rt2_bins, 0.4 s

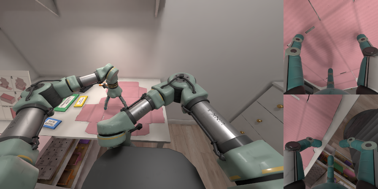R 311 102 19, 27 0 -96, -96 -2 -27, 49, tips 0 -33 134, 28 16 133, -28 16 133. L 553 193 29, -1 0 -100, 100 1 -1, 142, tips 0 81 147, 71 -43 147, -71 -42 147. Base. Camera 110 6 517, 74 3 -67, 5 -100 0

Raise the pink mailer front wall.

0 128 128 128 128 128 128 167 128 128 128 128 128 128 128 128 128 133 129 129 128 128 129 0 128 128 128 128 128 128 128 128 128 128 128 128
